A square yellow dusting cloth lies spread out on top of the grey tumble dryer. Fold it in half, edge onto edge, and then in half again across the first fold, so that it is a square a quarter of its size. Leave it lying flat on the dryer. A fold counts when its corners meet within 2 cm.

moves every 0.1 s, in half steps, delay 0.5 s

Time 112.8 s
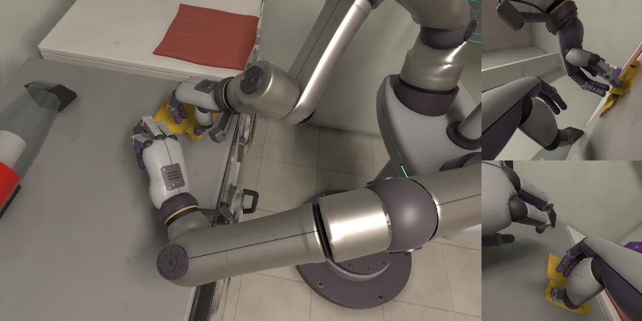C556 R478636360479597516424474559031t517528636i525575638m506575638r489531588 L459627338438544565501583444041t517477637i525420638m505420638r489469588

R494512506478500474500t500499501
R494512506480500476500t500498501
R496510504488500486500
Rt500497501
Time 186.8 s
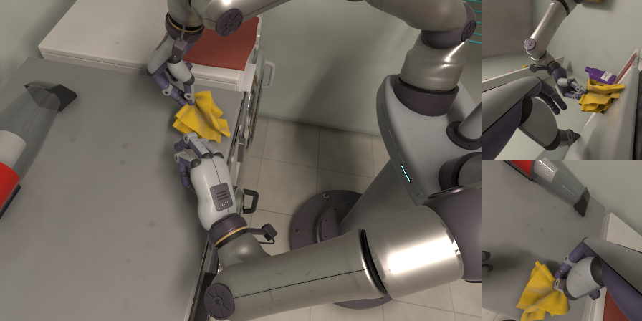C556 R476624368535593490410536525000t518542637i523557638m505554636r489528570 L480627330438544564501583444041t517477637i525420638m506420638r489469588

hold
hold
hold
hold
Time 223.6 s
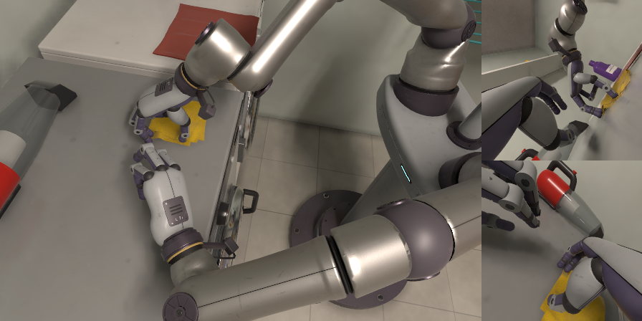C556 R465639354499600500400499500056t516516637i526588638m505588638r489530588 L463627323438544564501583444041t517477637i525420638m505420638r489469588

R500504500t501496500i500502500m500498500
R500498500
R498490500t501497500i500503500m500501500
R498478500t500499500
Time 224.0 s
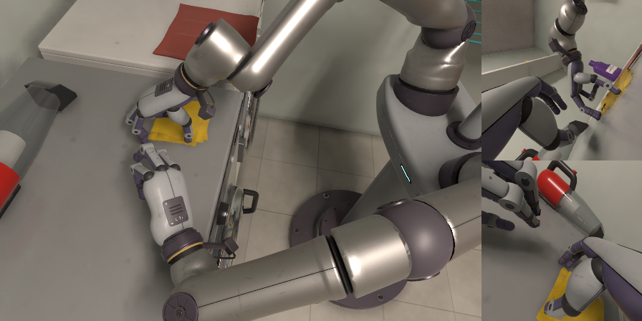C556 R465640354499600500400499500081t516502637i527597638m505601638r489530588 L463627323438544564501583444041t517477637i525420638m506420638r489469588

R500468508t499502500
R506460526t499504500i500501500m500501500
R508460538
R504474526
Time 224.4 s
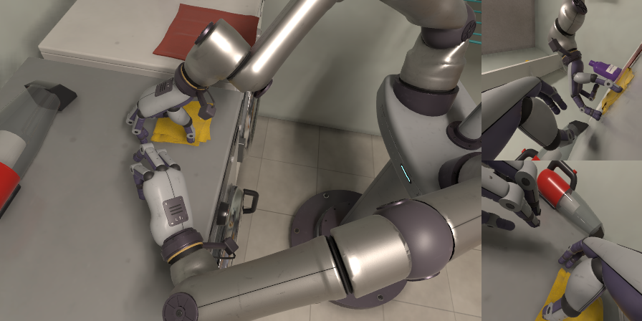C556 R465639354500600500400500500084t517498636i527598638m505599638r489530588 L463627323438544564501583444041t517477637i525420638m506420638r489469588

R502494508
hold
hold
R496498498498494500500t500506500i500497500m500496500 L506496502500496490500t500504500i500496500m500496500
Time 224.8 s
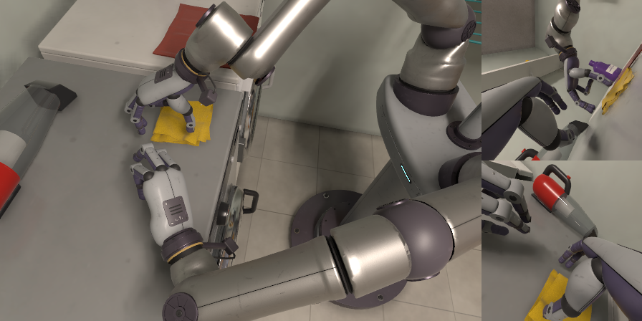C556 R466631359499600500400499500083t517501636i527600638m505601638r489530588 L463627324438544565501583444041t517477637i525420638m505420638r489469588

R494496496494490500500t500512500i499491500m500490500 L516490506500492478500t500509500i501491500m500491500
R490496496492488502500t500514500i499489500m500488500 L526488512500490470500t500509500i501491500m500491500
R488496494490486502500t500513500i499489500m500488500 L532492516500488466500
R488496494490484502500t500511500i499489500m500488500 L534492522498488466500
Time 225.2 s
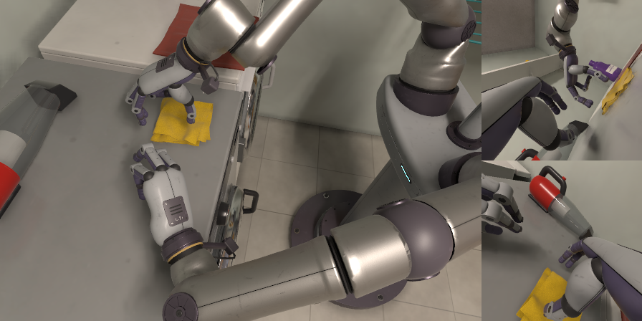C556 R466630360499600500400499500083t517502636i527600638m506601638r489530588 L463627323438544564501583444041t517477637i525420638m505420638r489469588

R486496494490484502500t500509500i499488500m500488500 L534494524498488466500
R486498494490484502500t500508500i499489500m500495500 L530498526498488464500
R486500492488484502500t500501500i499494500m500495500 L528498528498488464500
R486502492490484502500t500502500i500497500 L528500528500488466500
